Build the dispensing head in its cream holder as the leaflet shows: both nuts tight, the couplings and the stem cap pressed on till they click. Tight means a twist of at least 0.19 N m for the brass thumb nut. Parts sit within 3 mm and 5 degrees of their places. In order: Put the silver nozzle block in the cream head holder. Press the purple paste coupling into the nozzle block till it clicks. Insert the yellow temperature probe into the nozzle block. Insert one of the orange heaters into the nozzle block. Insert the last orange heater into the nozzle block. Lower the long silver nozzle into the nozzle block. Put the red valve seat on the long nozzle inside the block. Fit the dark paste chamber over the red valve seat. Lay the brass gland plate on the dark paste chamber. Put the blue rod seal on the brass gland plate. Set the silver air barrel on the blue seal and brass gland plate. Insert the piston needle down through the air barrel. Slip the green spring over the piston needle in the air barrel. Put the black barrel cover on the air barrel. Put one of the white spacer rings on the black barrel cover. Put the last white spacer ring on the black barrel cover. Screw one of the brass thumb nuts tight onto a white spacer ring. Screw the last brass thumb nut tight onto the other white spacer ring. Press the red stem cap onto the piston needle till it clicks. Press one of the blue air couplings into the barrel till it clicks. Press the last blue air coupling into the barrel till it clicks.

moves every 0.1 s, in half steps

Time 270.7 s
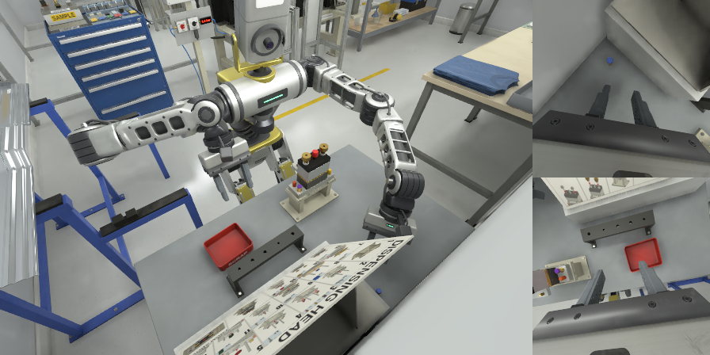C547 R476624355519594472417500444060e395589366 L564661326481591463410499544038e578607419

hold
hold
hold
R502500499
R504500499 L503500501 B500500499
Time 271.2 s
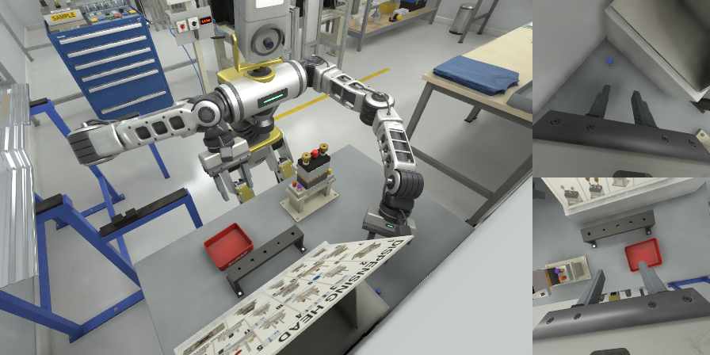C547 R476624355519594472417500444060e395589365 L563661326481591462410500544038e578607419

L505500503500498500500 B500500496
R504500501500498500500 L506500505 B500500493
R506500500 L508500504 B500500490
R508500499500498500500 L513500506500498500500 B500500488
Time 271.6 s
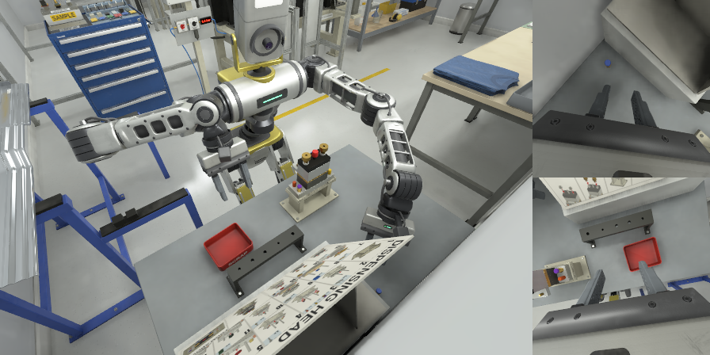C547 R475624355519594472417500445060e394588367 L562661325481591462411500545038e578607418

R512500498500496500500 L516500510500496500500 B500500486
R516500499500494500500 L521500512500494500500 B500500484
R520500498500494500500e515478493 L526500515500494500500 B500500482
R522500497500494500500 L530500516500494500500 B500500480
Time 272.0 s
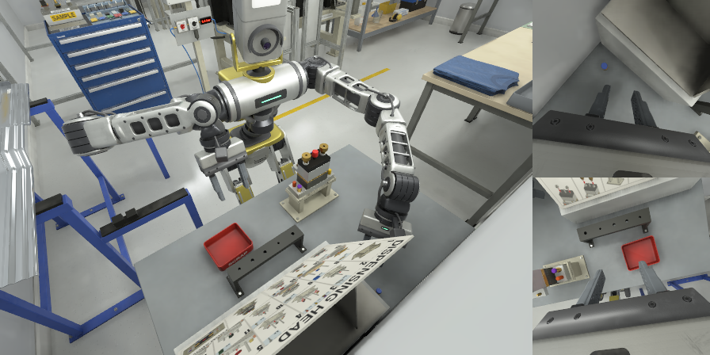C547 R473624355519594472416500446060e392585370 L560661324480591463411500546038e581606416

R526500496500494500500 L533500519500494500500 B500500479
R527502498500492500500 L536500520500492500500 B500500478
R530500497500492500500 L538500521500492500500 B500500477
R530498497500492500500 L540500521500492500500 B500500476
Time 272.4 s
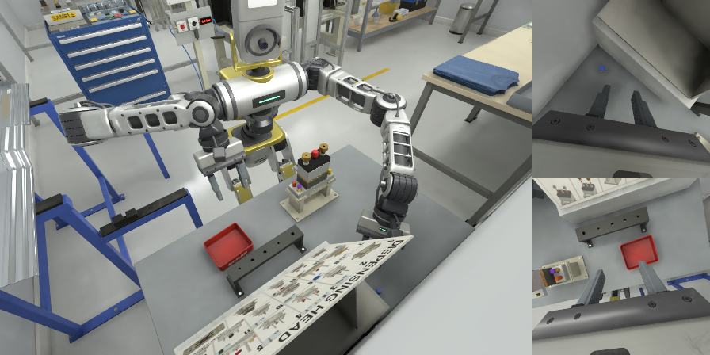C547 R472624355518594471415500447060e391581373 L559661323480591463412500547038e584606414

R532500496500492500500 L541500523500492500500 B500500476
R532500496499490498500 L543500524500490500500 B500500477
R534498495499490498500 L543500524500490500500 B500500478
R532500496500490500500 L543500524500492500500 B500500479
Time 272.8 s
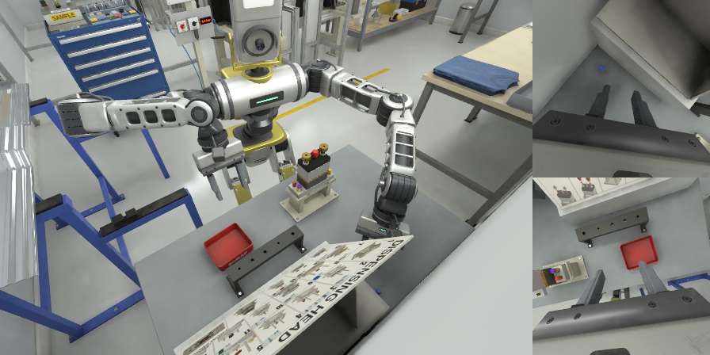C547 R472624355518594471415500447060e390577376 L558661323480590462412500547038e589605413

R532500496500492500500 L543500522500492500500 B500500479
R530500497500492500500 L540500521500492500500 B500500481
R529500497500492500500e522482491 L536500520502492499500 B500500483
R527500498500492500500 L536500520502492499500 B500500485
